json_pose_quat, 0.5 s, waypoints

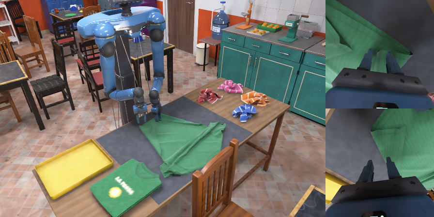R 349 -174 920, 9 -5 -99, 45 89 0, 38. L 304 13 818, 9 5 -99, -47 88 0, 40. Base. Camera 1562 -952 1981, -65 52 -56, 65 76 -3
{"right": {"position": [0.349, -0.174, 0.920], "rotation": [0.049, 0.231, 0.972, -0.011], "gripper": 0.038}, "left": {"position": [0.304, 0.013, 0.818], "rotation": [0.051, -0.244, 0.968, 0.014], "gripper": 0.040}, "base": [0.000, 0.000, 0.000]}

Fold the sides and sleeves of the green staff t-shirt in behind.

{"right": {"rotation": [0.049, 0.230, 0.972, -0.011]}, "left": {"position": [0.304, 0.013, 0.817], "rotation": [0.054, -0.244, 0.968, 0.011], "gripper": 0.031}}
